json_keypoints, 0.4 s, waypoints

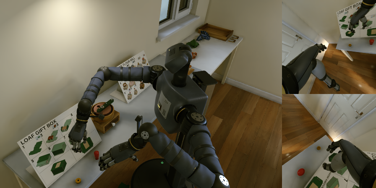R 589 19 983, -2 0 -100, 61 79 -1, 46, tips 15 16 124, 24 77 125, 6 78 125, -10 40 67, -22 39 60. L 455 285 1138, 0 0 -100, -98 18 0, 96, tips 15 28 114, 21 -121 114, 4 -122 115, -13 -122 112, -29 -118 91. Base. Camera 614 837 1954, -31 -73 -61, -94 34 7
{"right": {"points": [591.0, 19.9, 1103.0, 568.8, -6.8, 983.5, 609.1, 45.7, 982.6], "thumb": [15.0, 16.3, 124.3], "index": [23.6, 77.1, 125.4], "middle": [6.0, 77.7, 125.3], "ring": [-9.9, 40.3, 66.7], "little": [-21.6, 39.1, 59.9]}, "left": {"points": [454.7, 284.8, 1257.7, 398.0, 295.2, 1137.5, 512.0, 274.2, 1137.8], "thumb": [15.3, 27.6, 114.1], "index": [20.7, -121.4, 114.2], "middle": [4.2, -121.7, 115.4], "ring": [-12.8, -121.7, 111.9], "little": [-28.6, -118.0, 91.1]}, "base": [0.0, 0.0, 0.000]}

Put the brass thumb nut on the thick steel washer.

{"right": {"points": [638.6, 110.0, 970.8, 610.9, 91.7, 850.8, 665.7, 129.1, 850.8], "thumb": [15.0, 16.6, 124.3], "index": [23.8, 76.7, 125.4], "middle": [6.0, 77.9, 125.3], "ring": [-9.9, 40.2, 65.7], "little": [-21.0, 39.3, 59.4]}, "left": {"points": [454.6, 284.5, 1257.9, 397.9, 294.9, 1137.8, 511.9, 273.9, 1138.1], "thumb": [15.2, 27.4, 114.2], "index": [21.0, -121.6, 114.1], "middle": [4.2, -121.6, 115.4], "ring": [-12.9, -121.9, 111.8], "little": [-28.5, -118.1, 91.9]}, "base": [-0.2, 0.0, 0.000]}
